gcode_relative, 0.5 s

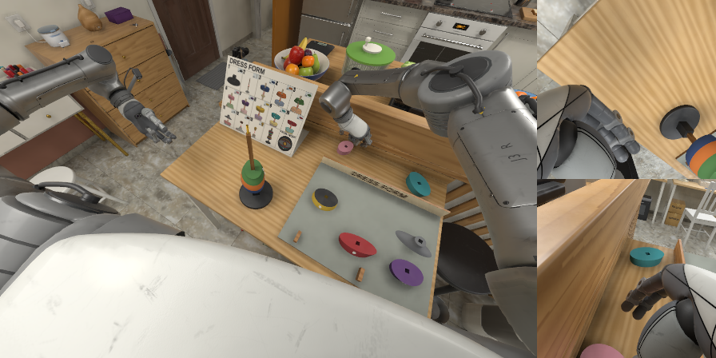R 742 -146 99, 38 -11 -92, -34 -94 -3, 78, tips 11 4 134, 26 98 136, 7 98 135, -11 43 71. L 426 469 226, -31 -95 -7, -2 -7 100, 27, tips 14 -23 134, 25 -66 137, 7 -67 137, -11 -43 72. Base. Camera 121 24 654, 49 16 -86, 31 -95 0

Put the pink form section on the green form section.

T1 G91 G1 X10.5 Y-3.1 Z-2.6 A-1.9 B-0.1 C3.7 S78.2
T2 G91 G1 X0.0 Y0.0 Z0.0 A0.0 B0.0 C0.0 S27.4
